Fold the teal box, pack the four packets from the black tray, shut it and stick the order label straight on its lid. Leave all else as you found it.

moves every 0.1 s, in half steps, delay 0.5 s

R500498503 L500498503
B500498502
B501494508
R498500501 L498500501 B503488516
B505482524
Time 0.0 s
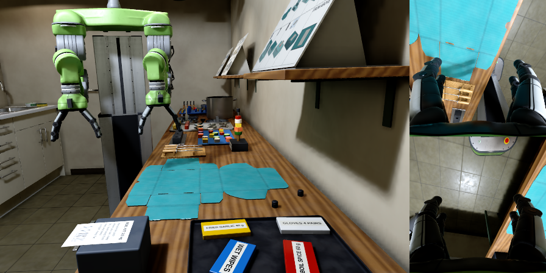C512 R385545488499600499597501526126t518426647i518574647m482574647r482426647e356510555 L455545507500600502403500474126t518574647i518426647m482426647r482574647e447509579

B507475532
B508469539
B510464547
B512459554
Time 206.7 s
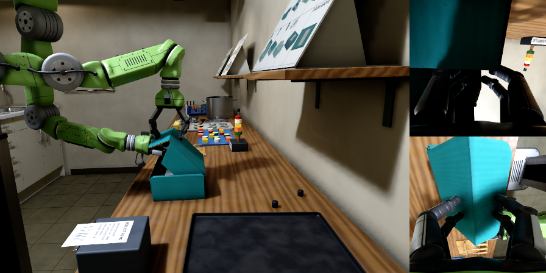C512 R466543469493600501400493494060t518462647i518538647m482538647r482462646e405492434 L470561495599514509490504599016t518517646i518485646m482484646r482516646e338530513

Ri500499500 L414492495
Ri500499500 L448494496
L482496497
hold
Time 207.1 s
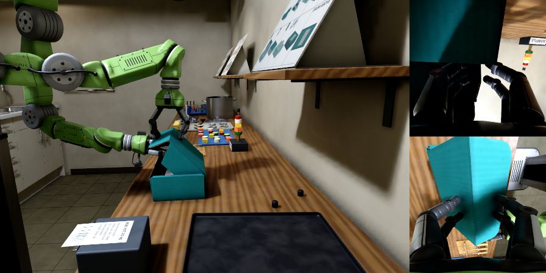C512 R466543469493600501400493494060t518462647i518538647m482538647r482462646e405492434 L463560494598515510490504599023t518520647i518481646m482481646r482519647e333529516

hold
hold
hold
L503500549500488516500t500496499i500502500m500503500r500496499
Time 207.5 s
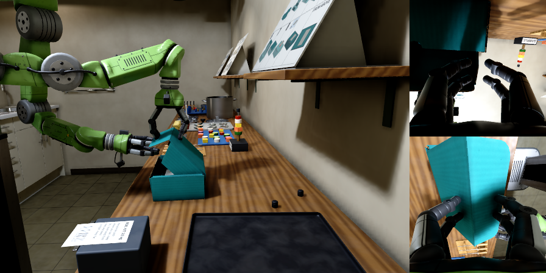C512 R466542469493600500400493494059t518462647i518538647m482538647r482462646e405492434 L451559494599514509490504599023t518520647i518481646m482481646r482519647e325526523

L512498595499478534500t500494499i500504500m500505500r500494499
Ri500501500 L522492595497478541500r500495500
L529488569494482543500t500496500i500504500m500505500r500496500
L543488545490486552500t500496500i500504500m500505500r500496500
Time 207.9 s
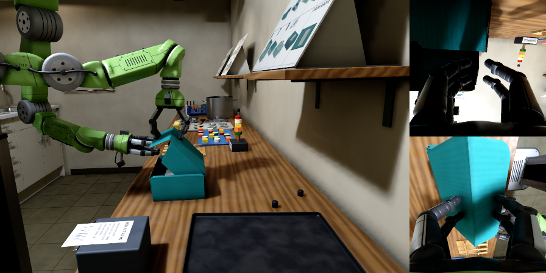C512 R466543469493600501400493494059t518462647i518538647m482538647r482462646e405492434 L452559494599514510490504599023t518520647i518481646m482481646r482519647e325526523

L560486521483492562500t500496500i500504500m500505500r500495500
L562486501474502564500t500496500i500504500m500505500r500495500
L551488493469514561500t500496500i500504500m500505500r500495500
L533494494464522554500t500496500i500504500m500505500r500495500
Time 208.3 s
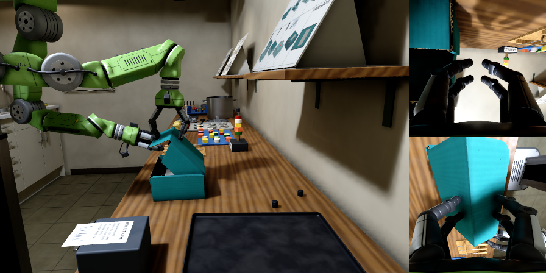C512 R466543469493600501400493494059t518462647i518538647m482538647r482462646e405492434 L455559510591536521476502597014t518514646i518484646m482485647r482514647e323525516

L519496492459526548500t500496500i500504500m500504500r500496500
L511500491455530543500i500504501
L507502489454530539500i500505500
R499498498 L500508487451530534500t500497499i500505498m500507497r500493497
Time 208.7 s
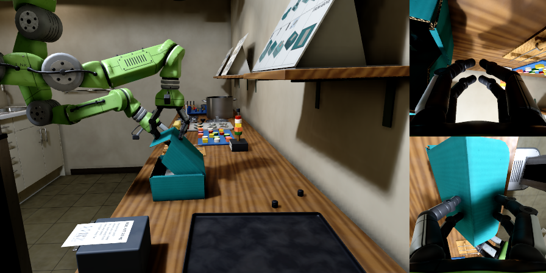C512 R466543469493600501400493494060t518462647i518538647m482538647r482462646e405492434 L466558514568571516473504596005t518509646i518488646m482491647r482509647e344526509

L492514481448526531500t500490495i500514492m500517492r500483492
L481520469443522525500t500482490i500524485m500527484r500473484
L472524458441516519500t500478487i500530480m500533478r500467478
L472532458452510513500i500529481
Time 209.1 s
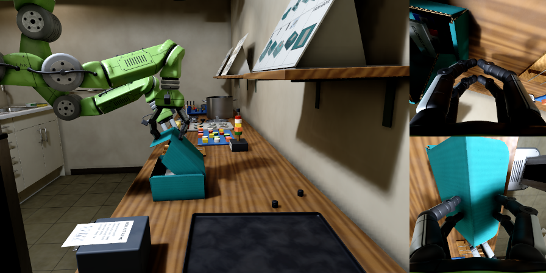C512 R466543469493600501400493494060t518462647i518538647m482538647r482462646e405492434 L470559512541589482488525596000t518506647i518492647m482493648r482507647e368522511

L481538467474504506500r500468479
L491534479491500502500
L495518491
Lt501484491i500525487m500528484r500473484
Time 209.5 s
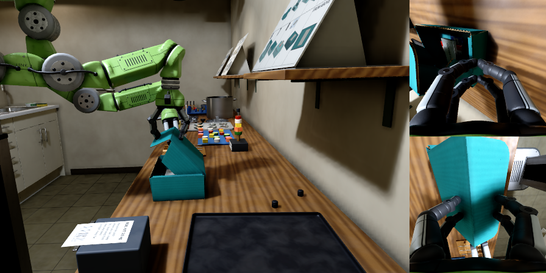C512 R467543469493600501400493494060t518462647i518538647m482538647r482462646e405492434 L467561506517581443496558581000t518504646i518494646m482495647r482505647e382516518

Lt501488494i500519491m500522488r500479488
Lt500493497i500514495m500516493r500485493
R498504497501500494500t500503500i500496500m500495500r500504500 Lt500497499i500508498m500510496r500490496
R493512498502500483500t500507499i500490499m500490499r500510499
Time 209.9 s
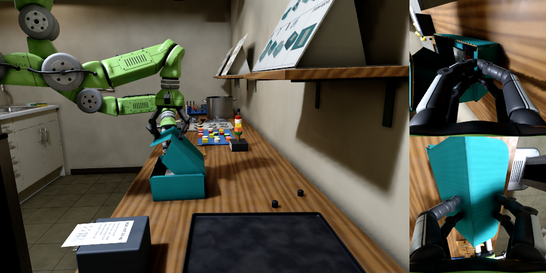C512 R466542469493600501400493494060t518462647i518538647m482538647r482462646e405492434 L464566501513570430497571570000t518503645i518493645m482495647r482505647e384516520

R489518496502500473500 L495512491t500496498i500509497
R488520497502500470500t500507499i500492499m500491499r500510499 Lm500511495
R489520496502500470500t500507499i500493499m500493499r500509499
R490522497502500470500m500494499r500508499
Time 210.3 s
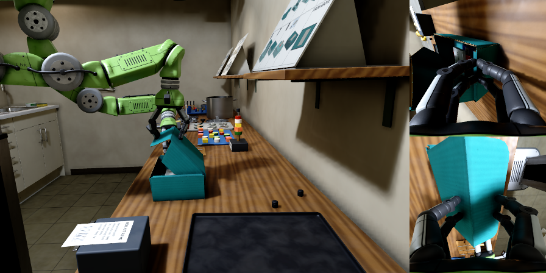C512 R466543469493600501400493494060t518462647i518538647m482538647r482462646e405492434 L464566501512570429496571570000t518503646i518492646m482494647r482505647e385516520

R490522497502500468500t500505500i500495500m500494499r500508499
R490524497502500468500r500506499
R492524496501500469500t500501500i500498500m500498500r500502500
R495522497502500473500t500498500i500501500m500501500r500498500
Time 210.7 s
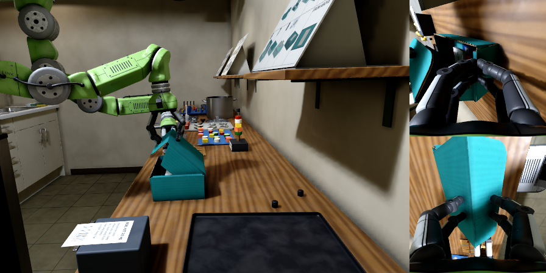C512 R465547469514599502401514495044t518469646i518529646m482529646r482470646e394503431 L464566501512570429496571570000t518504646i518492646m482494647r482505647e385516520

R496522498501500476500t500498500i500500499r500498500
R496524498501500476500i500501500
R493526498501500479500
R493532498501500482500r500499500
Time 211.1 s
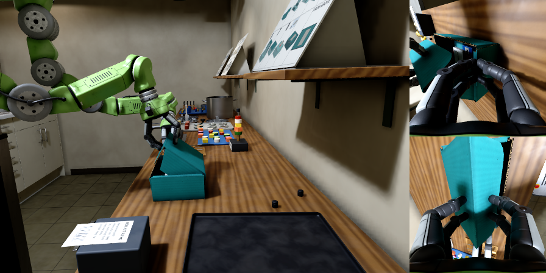C512 R464551469533594503406533495038t518473646i518527646m482527646r482474646e385510427 L464566501512570429496571570000t518504646i518492646m482494647r482505647e385516520

R493534498500500487500t500498500i500502500m500501500r500498500
R493532498m500502500
R496524498502500496500t500498500r500498501
hold
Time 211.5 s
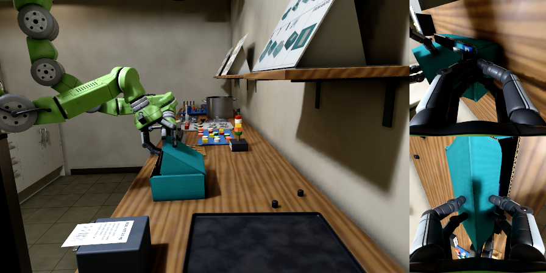C512 R463555469549587503413549496041t518471646i518528645m482528646r482472646e376516423 L464566501512570429496571570000t518504646i518492646m482494647r482505647e385516520

Rm500500501
hold
Rt500501500m500499501r500501500
R499500498499500506500t500498500i500502500m500502500r500499499 L492498503506498498500
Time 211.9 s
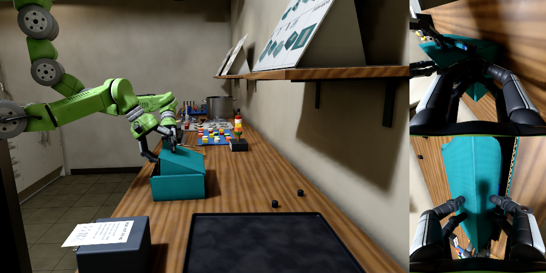C512 R462561469555584503417555496044t518469646i518530645m482530646r482470646e370520420 L464566501512570429496571570000t518504646i518492646m482494647r482505647e385516520

R495500497498500514500 L487472526516492495500
R492498496499500518500t500495500i500506501m500506500r500495500 L483452547526492494500t500497498i500507497m500509496r500491496
R488496497499500521500t500495500i500507501m500506500r500495500 L482444558535498503500t500502500i500501499m500502498r500499498
R486498498499498521500t500495501i500508501m500507501r500495501 L481448559539504510500t500505500i500498500m500497499r500503499
R488504497499498521500i500504501m500504501 L482450561541506513500t500511500i500490500m500490499r500511499
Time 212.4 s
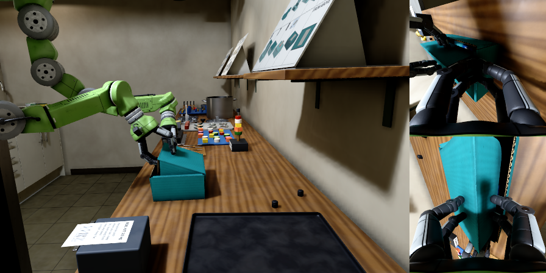C512 R462562469555583504417555496045t518469646i518531645m482531646r482469646e369520420 L464566501512570430496571570000t518504646i518492646m482494647r482505647e385516520

R488510497499500521500t500497500i500502500m500502500r500497500 L482450561541506513500t500505500i500496501m500495500r500505500
R486514498499500521500t500498500r500499500 L483450559542504515500t500507500i500492500m500491500r500508500
R483518498497500522500 L487460544533504512500t500510500i500490500m500489500r500511500
R482522497498500527500i500498500m500498500 L492480522518502506500t500514500i500486500m500486500r500514500
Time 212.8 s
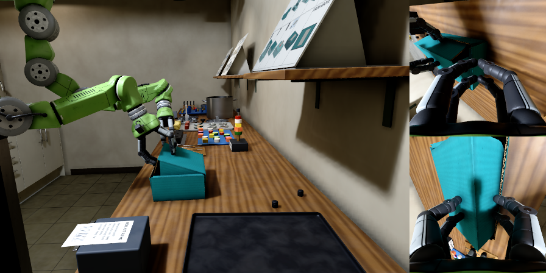C512 R460561469544590503410544495058t518463646i518537646m482537646r482463646e373518422 L461558511515582445495556583000t518507646i518493646m482494647r482506647e380516519

R485526497499500524500t500507499i500491499m500491499r500510499 Lm500489500
R493524498t500509500i500488499m500488499r500514499 L497498500
R496518498t500510500i500489499m500489499r500516499
Rt500497501i500507501m500507501r500499501 Lr500501500
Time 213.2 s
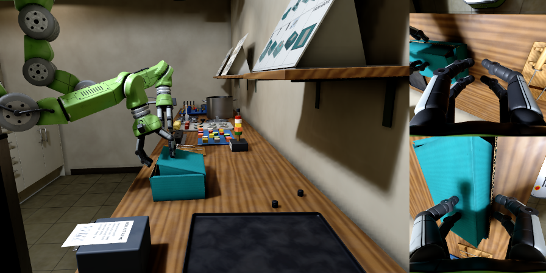C512 R457563469528596503404529495067t518457646i518540646m482540646r482457646e378515424 L458548525505596472495529596019t518518646i518483646m482483646r482517646e384507519

Rr500494501
R499502498r500492501
Rr500492501
Rr500493501
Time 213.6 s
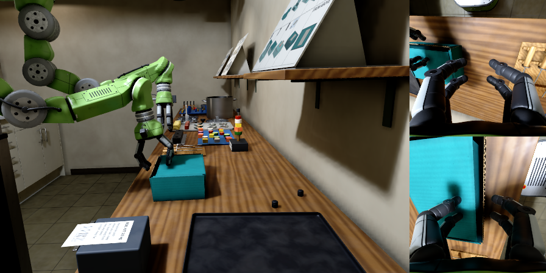C512 R455568469518598502402518494050t518465646i518531646m482531646r482464646e381514425 L457547526504596474494526596039t518528646i518473646m482473646r482527647e384507519

L502500499
L502502499
hold
hold
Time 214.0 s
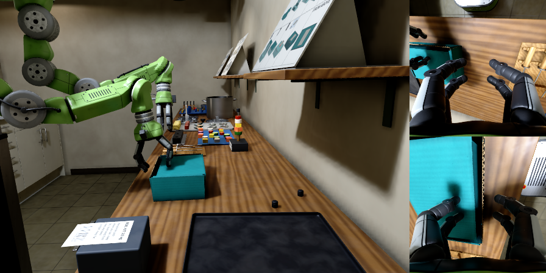C512 R455568469518598502402518494062t518461647i518539647m482539647r482463646e381514425 L457547526504596474494526596039t518528646i518472646m482472646r482527647e384507519

hold
R499504498
R499508498
hold
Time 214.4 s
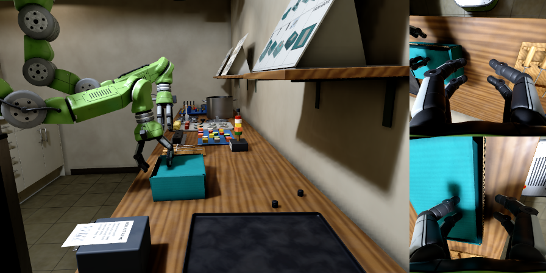C512 R455568469518598502402518494063t518460647i518540647m482539647r482460647e381514425 L457548526504596474494526596039t518528646i518472646m482472646r482527647e385507519

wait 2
R501462494501504502500r500498501
R503422488503514500500t500502500i500498500m500499500r500501501
R513414472512540496500t500505499i500492499m500492499r500509499
R514440453521566491500t500511498i500484497m500484497r500518497
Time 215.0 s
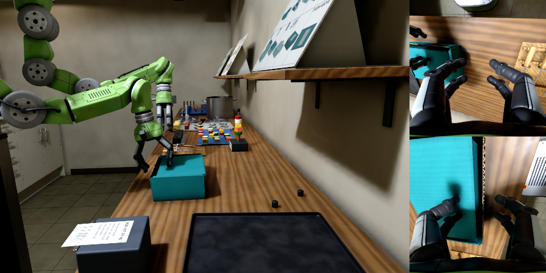C512 R455568469519598502402519494063t518460647i518540647m482539647r482459646e381514425 L457548526504596474494526596039t518528646i518472646m482472646r482527647e385507519

R517458438527586486500t500502500i500499500m500499500r500502500 L498496497500500500500
R520468433530596486500t500503500i500498500m500498500r500503500
R522472431532600485500t500498501i500505501m500505501r500496501
R524474434532600485500i500500501m500500501r500500501
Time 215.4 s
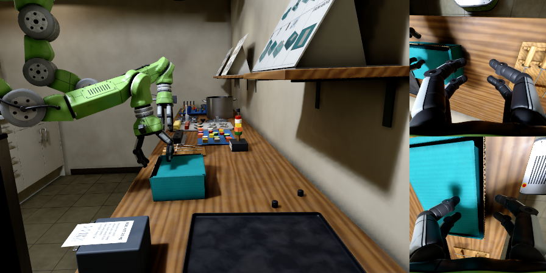C512 R455561468519598503402519499063t518460647i518539647m482539647r482458647e381513425 L458548526504596474494526596039t518528646i518472646m482472646r482527647e385507519

R523476436534596485500t500501500r500501500
R524482434538592487500t500503500i500498500m500498500r500503500
R524488430548588490500t500505499i500493499m500493499r500507499e479510481
R525496426557580491500t500502500i500498500m500498500r500502500e475514479
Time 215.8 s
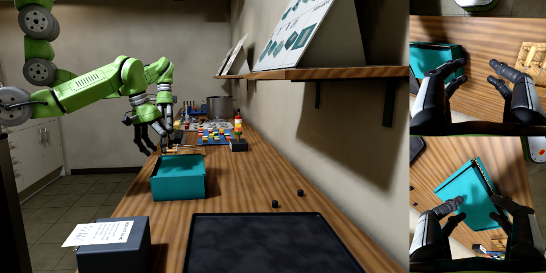C512 R460551458530595506419522555049t518467646i518532646m482532646r482467646e376512419 L458548526503596474494526596039t518528646i518472646m482472646r482527647e385507519

R525508419567570490500t500503499i500496499m500496499r500504499e466518476 Le503500500
R524516414578560489500t500501500i500501500m500501500r500500501
R524526412586554485500t500503500i500495499m500495499r500505499
R525530413590550485500t500501501i500500501m500500501r500500501
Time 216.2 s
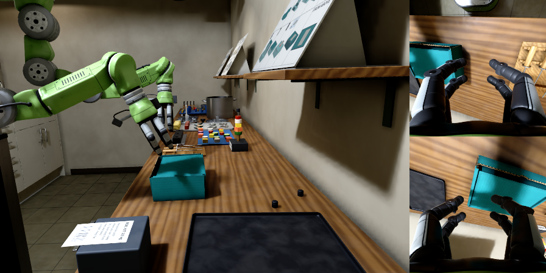C512 R467546445543590504476507597048t518468646i518532647m482532647r482468647e370512415 L458548526503596474494526596039t518528646i518472646m482472646r482527647e385507519

R529532415592548483500t500502500i500496500m500496500r500504499 L497500500
R532528421586546483500t500499501i500502501m500502501r500498501
R520518448554532488500t500499500
R507508479521514494500i500502500m500502500r500498500
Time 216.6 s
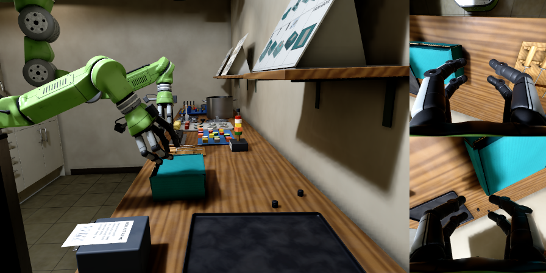C512 R474546428554581521526460588040t518472646i518528646m482528646r482472646e364515410 L458548526504596474494526596039t518528646i518472646m482472646r482527647e385507519

R499500498
hold
hold
hold
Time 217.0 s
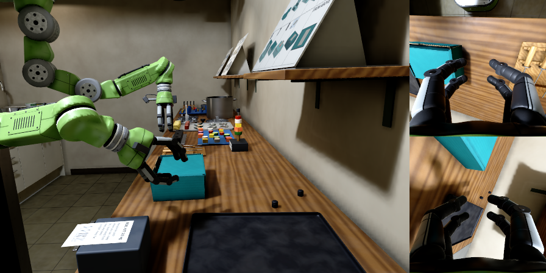C512 R481551408575550543542413527038t518473647i518526647m482526647r482474647e361521408 L458548526504596474494526596039t518528646i518472646m482472646r482527647e385507519

R498500501
hold
R498498501
hold
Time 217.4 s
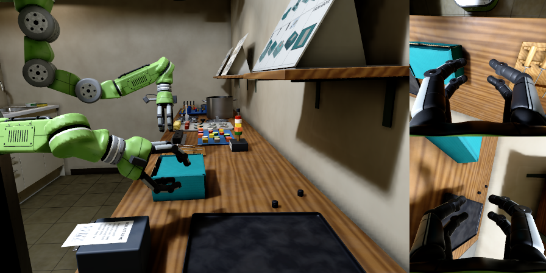C512 R481552407577547543541412523039t518472646i518528646m482528646r482472646e361521408 L458548526504596474494526596039t518528646i518472646m482472646r482527647e385507519

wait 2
B498501496
B492503485
B485506469
B477509453
B471511440
B467513432
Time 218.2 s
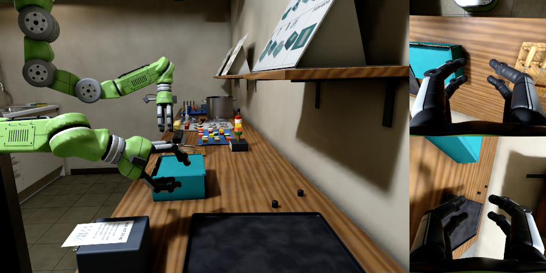C512 R482552407577547543541412523039t518472646i518528646m482528646r482472646e360521408 L458548526503596474494526596039t518528646i518472646m482472646r482527647e385507519

B466514429
B467514429
B469513433
B473512443
